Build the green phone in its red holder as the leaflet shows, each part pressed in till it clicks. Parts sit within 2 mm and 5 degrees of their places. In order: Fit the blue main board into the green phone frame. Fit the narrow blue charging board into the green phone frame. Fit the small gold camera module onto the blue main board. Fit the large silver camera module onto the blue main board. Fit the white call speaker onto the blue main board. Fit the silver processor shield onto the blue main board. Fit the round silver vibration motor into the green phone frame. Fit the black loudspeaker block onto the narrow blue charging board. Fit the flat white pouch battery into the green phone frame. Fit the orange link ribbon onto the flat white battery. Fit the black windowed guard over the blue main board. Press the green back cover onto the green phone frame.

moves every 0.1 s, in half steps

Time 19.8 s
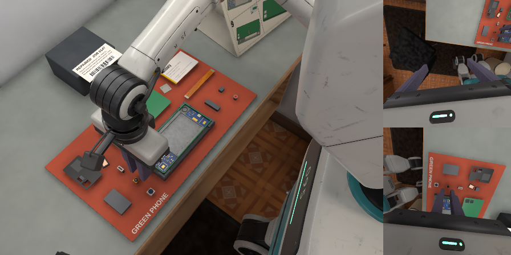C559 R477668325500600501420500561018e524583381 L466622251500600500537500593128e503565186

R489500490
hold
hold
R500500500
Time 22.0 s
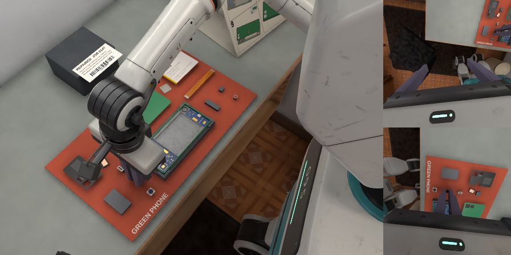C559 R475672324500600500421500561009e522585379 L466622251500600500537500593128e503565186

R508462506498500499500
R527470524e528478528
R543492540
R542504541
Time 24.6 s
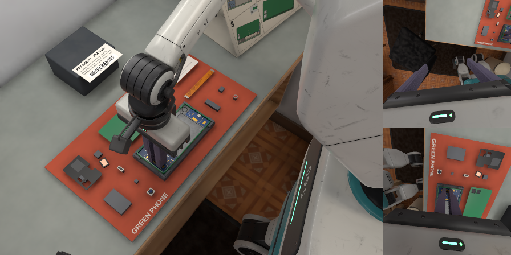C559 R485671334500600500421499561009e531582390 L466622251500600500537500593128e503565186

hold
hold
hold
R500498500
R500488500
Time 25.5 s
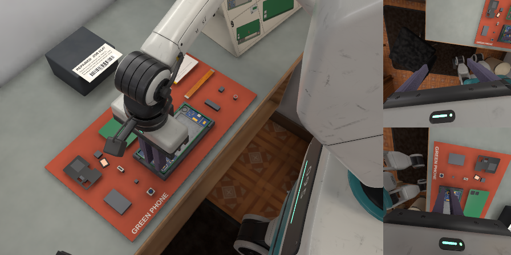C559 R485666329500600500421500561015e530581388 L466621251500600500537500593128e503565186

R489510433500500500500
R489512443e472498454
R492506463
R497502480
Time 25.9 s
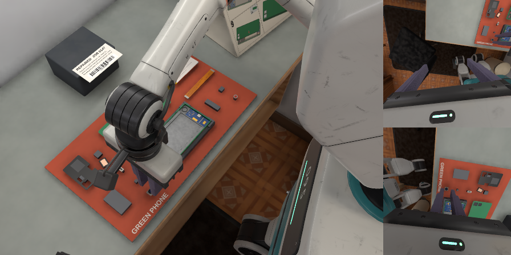C559 R483668318500600501421500561021e524580378 L466622251500600500537500593128e503565186

R499502488
R499502494
hold
hold
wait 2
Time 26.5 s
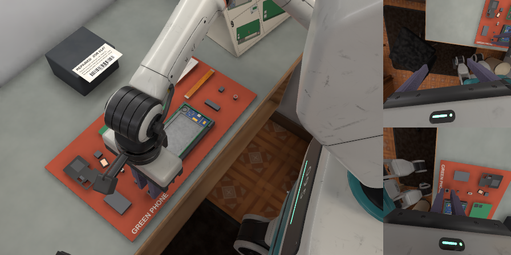C559 R483669317500600500421500561021e523581377 L466621251500600500537500593128e503565186

R500510500
R500520500
R500520500500498500500
R500514500
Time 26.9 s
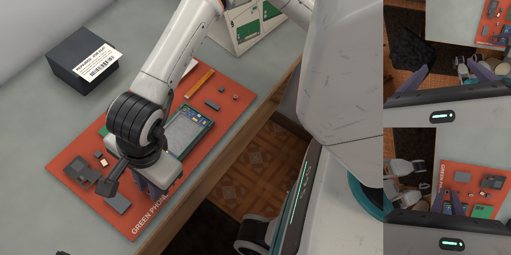C559 R483672317500600500421500561021e522582377 L466621251500600500537500593128e503565186

R500508500
R500504500
hold
R500500500500500500487
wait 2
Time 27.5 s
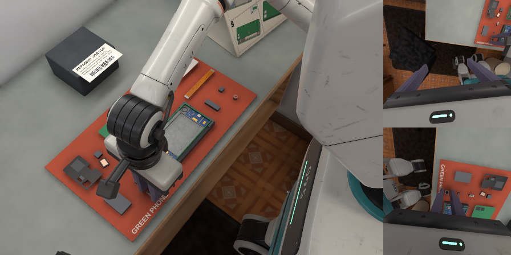C559 R483673317500600500420500560021e522583377 L466621251500600500537500593128e503565186

hold
hold
hold
R500500500500500500496
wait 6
R501480504
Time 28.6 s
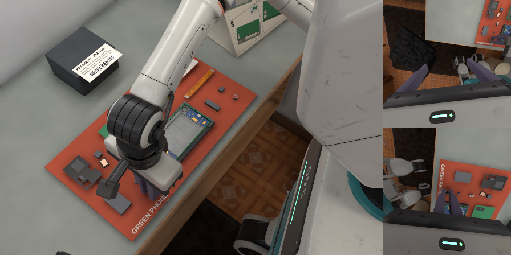C559 R483672317500600500420500560012e522583377 L466622251500600500537500593128e503565186

R504462509
R515470533
R525490556
R523502556498502500500
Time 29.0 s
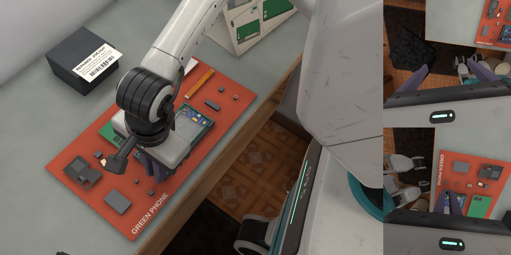C559 R486667326499600500420500561012e527580384 L466622251500600500537500593128e503565186

R517508543
R510506524
R507504511501500498500
R503502505
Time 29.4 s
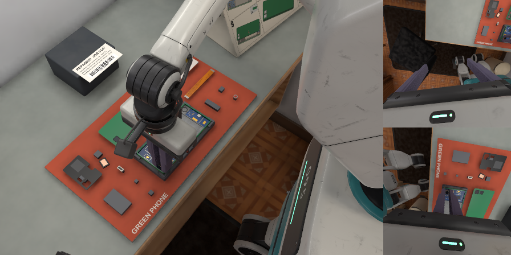C559 R488668331500600500421500561012e531581389 L466621251500600500537500593128e503565186

R500500502
hold
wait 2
R500504500
R498508500
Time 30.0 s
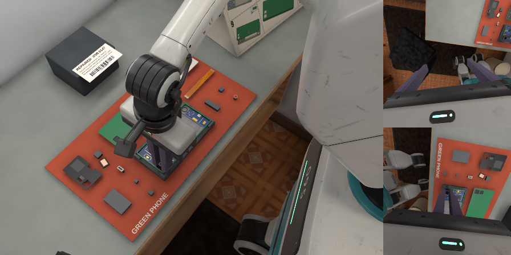C559 R488668331500600500421500561012e531581389 L466621251500600500537500593128e503565186

R498508500
R500504498500500500514
R500502500500500500506
hold
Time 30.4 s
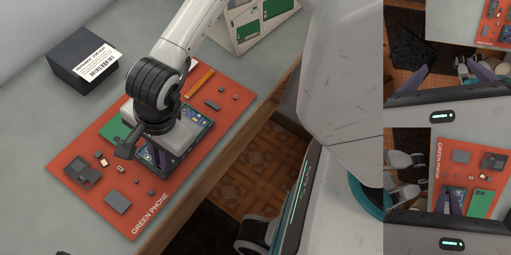C559 R488670331500600500421500561018e530582389 L466621251500600500537500593128e503565186

hold
R500500500
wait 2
R500498500
R500494500500500500482e503490495
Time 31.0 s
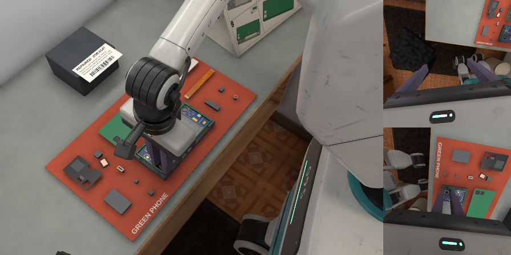C559 R488670331500600500421500561018e530582389 L466621251500600500537500593128e503565186

hold
hold
hold
hold
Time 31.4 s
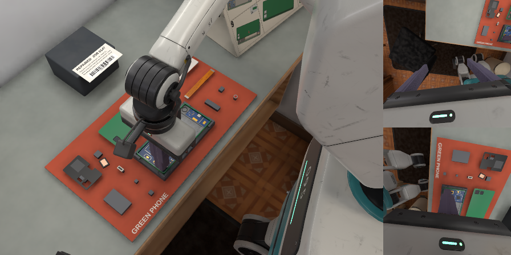C559 R488669331500600500421500561000e531580389 L466621251500600500537500593128e503565186

R502502501
R502504501
R500506502
R500510502
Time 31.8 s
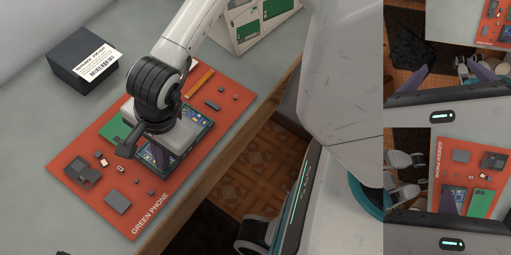C559 R488670331500600500421500561000e531581389 L466621251500600500537500593128e503565186

hold
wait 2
R500494500
R496484499
R477480498
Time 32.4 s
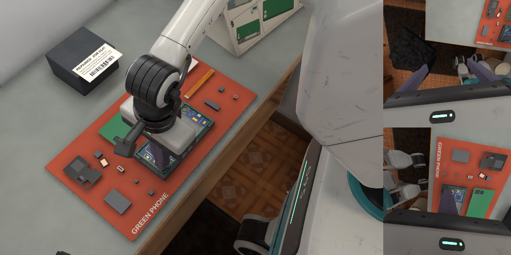C559 R488668331500600500421500561000e531580389 L466622251500600500537500593128e503566186

R456484497500500500522
R429498498
R412508496
R425510497
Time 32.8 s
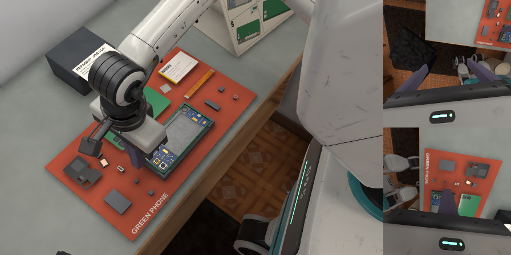C559 R476667330501600500421501561000e525584383 L466621251500600500537500593128e503565186

R450506496
R471504499
R485502500
hold
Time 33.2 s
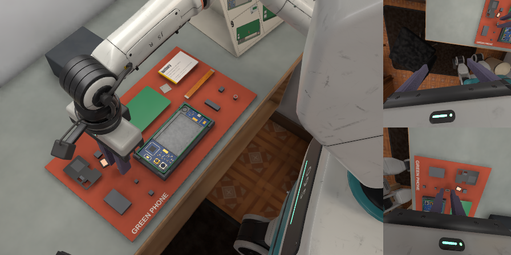C559 R466668330501600500421501561022e521587379 L466621251500600500537500593128e503565186

R498500500500500502500
hold
hold
hold
R500510500
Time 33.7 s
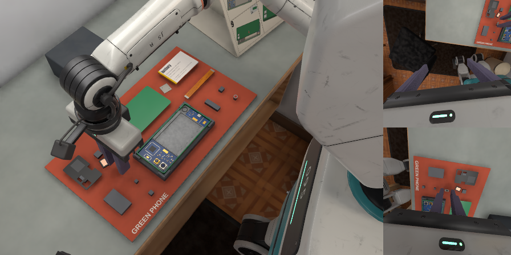C559 R466669330500600500421500561022e521587379 L466621251500600500537500593128e503565186

R500520500
R500522500
R500516500
R500510500
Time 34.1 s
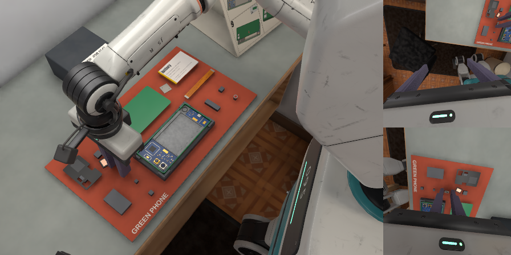C559 R466672330500600500421500561022e520588379 L466621251500600500537500593128e503565186

hold
hold
R500500500500500500487
hold
hold
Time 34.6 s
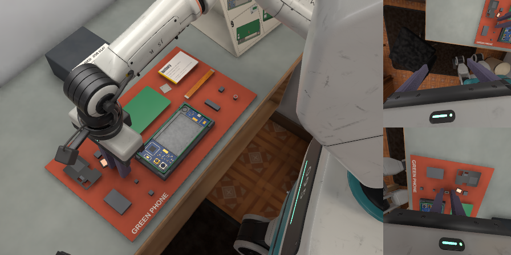C559 R466673330500600500421500561014e520589379 L466621251500600500537500593128e503565186

hold
hold
R500500500500500500495
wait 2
R502478501
R509460504
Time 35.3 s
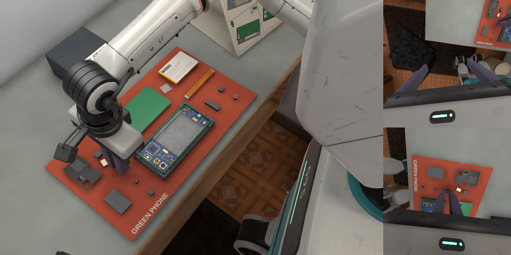C559 R466670330500600500421500561013e521588379 L466622251500600500537500593128e503565186

R535468514e526468520
R558490524e536472536
R558502524e533486539
R544508520
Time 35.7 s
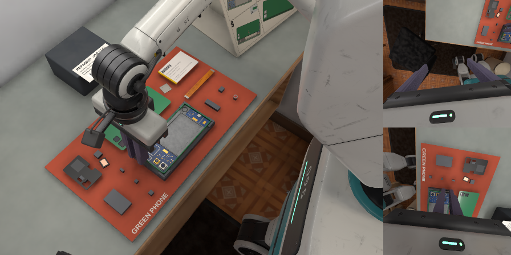C559 R477668335499600500421500561013e528583386 L466621251500600500537500593128e503565186

R526506512501500498500
R514504505
hold
R502500501
